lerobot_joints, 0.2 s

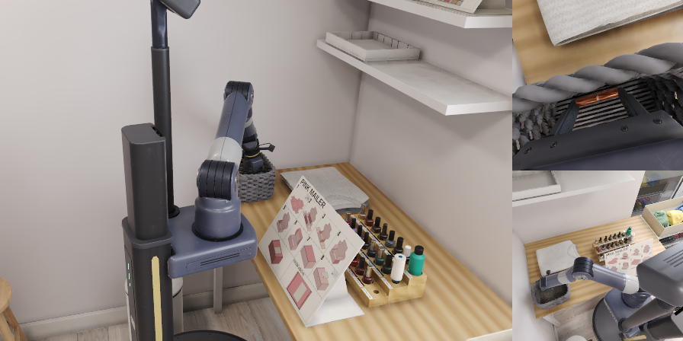R joints -55 68 61 -19 45 -105, 444 461 41, 26 -3 -96, -12 -99 0, 74. Torso joints 534. Base. Camera -482 -1271 1034, 42 80 -44, 89 -45 4
{"j1.pos": -55.1, "j2.pos": 68.0, "j3.pos": 61.2, "j4.pos": -19.2, "j5.pos": 44.7, "j6.pos": -105.2, "grip.pos": 68, "t1.pos": 534.3, "forward.pos": 0.0, "left.pos": 0.0, "turn_left.pos": 0.0}

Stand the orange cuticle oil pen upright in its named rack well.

{"j1.pos": -55.8, "j2.pos": 64.9, "j3.pos": 63.2, "j4.pos": -18.9, "j5.pos": 46.0, "j6.pos": -105.0, "grip.pos": 65, "t1.pos": 534.3, "forward.pos": 0.1, "left.pos": 0.0, "turn_left.pos": 0.0}
